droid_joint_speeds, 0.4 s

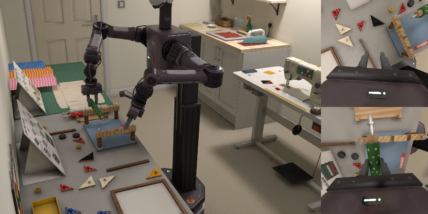R joints 100 14 -113 88 -70 11 70, 491 -38 170, 0 0 -100, -100 -5 0, 31. L joints 118 102 -120 122 -66 -2 -100, 415 376 215, 37 -21 -91, -50 -87 0, 34. Torso joints 800. Base. Camera 869 1844 997, -36 -84 -41, -92 39 1

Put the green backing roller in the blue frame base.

[-0.10, -0.18, -0.05, -0.10, 0.10, -0.05, 0.13, 1.00, 0.01, 0.00, 0.01, 0.01, -0.02, 0.00, 0.02, 0.69, -0.005, 0.000, 0.000, 0.000]
